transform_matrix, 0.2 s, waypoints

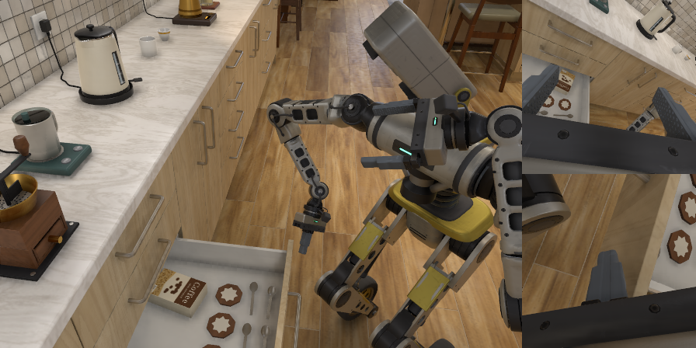R 199 -247 123, 53 31 -79, 85 -17 50, 0. L 351 50 764, 40 -85 -35, -76 -52 39, 110. Camera 904 440 1137, -49 -65 -58, -80 60 1
right matrix: -0.021 0.847 0.532 0.199 0.935 -0.171 0.309 -0.247 0.353 0.504 -0.788 0.123; gripper: 0.000
left matrix: 0.514 -0.757 0.404 0.351 -0.105 -0.523 -0.846 0.050 0.851 0.392 -0.348 0.764; gripper: 0.110

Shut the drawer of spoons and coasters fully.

right matrix: -0.020 0.846 0.532 0.199 0.936 -0.172 0.307 -0.250 0.352 0.504 -0.789 0.112
left matrix: 0.514 -0.757 0.404 0.351 -0.105 -0.523 -0.846 0.050 0.852 0.392 -0.348 0.764
